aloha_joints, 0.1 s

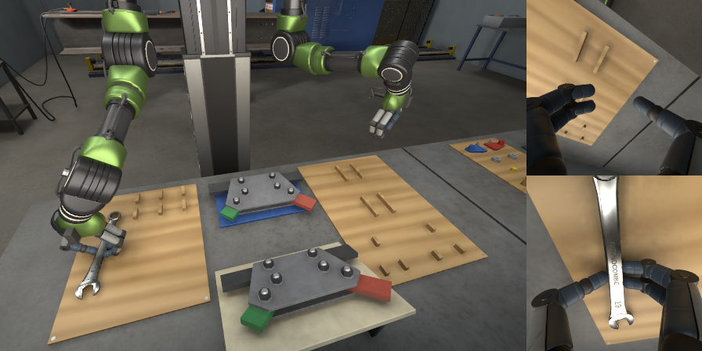R joints 13 10 63 -40 -73 -84, 473 -381 0, -1 3 -100, 13 99 3, 16, tips 0 -15 129, 12 18 131, -12 18 131. L joints 29 -6 107 -40 -95 -99, 353 450 154, 0 1 -100, -42 91 0, 47, tips 0 33 129, 12 -32 131, -12 -31 130. Torso joints 843. Base. Camera 908 -126 537, -73 24 -63, 28 96 4
[0.500, -0.107, 1.864, -0.702, -1.665, -1.736, 0.37, 0.000, 0.033, 0.129, 0.012, -0.032, 0.131, -0.012, -0.031, 0.130, 0.235, 0.167, 1.097, -0.703, -1.280, -1.466, 0.13, 0.000, -0.015, 0.129, 0.012, 0.018, 0.131, -0.012, 0.018, 0.131, 0.843, 0.000, 0.000, 0.000]

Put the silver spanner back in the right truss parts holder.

[0.500, -0.107, 1.864, -0.702, -1.665, -1.736, 0.37, 0.000, 0.032, 0.129, 0.012, -0.031, 0.130, -0.012, -0.031, 0.130, 0.236, 0.168, 1.095, -0.702, -1.280, -1.466, 0.17, 0.000, -0.019, 0.127, 0.012, 0.020, 0.130, -0.012, 0.020, 0.130, 0.843, 0.000, 0.000, 0.000]
